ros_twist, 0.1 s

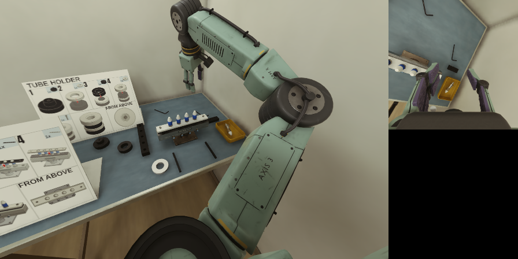R 783 -187 254, 34 -21 -92, 53 -76 37, 62. Base. Head -16 43. Camera 235 -23 494, 70 -20 -68, -28 -96 0

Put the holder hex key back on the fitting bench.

twist: {linear: {x: -0.021, y: 0.024, z: 0.018}, angular: {x: 0.08, y: -0.36, z: 0.10}}
gripper: {position: 0.080}
cmd_vel: {linear: {x: 0.000, y: 0.000}, angular: {z: 0.00}}
head: {pan: 0.00, tilt: 0.00}
